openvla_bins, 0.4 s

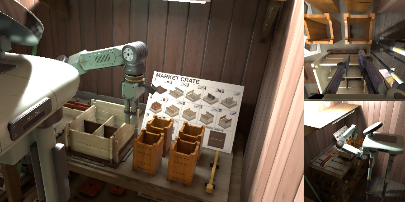R -70 62 968, -6 91 41, -35 36 -86, 24. Base. Camera 663, 6 -91 -41

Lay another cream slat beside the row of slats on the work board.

97 96 177 128 128 128 50 128 128 128
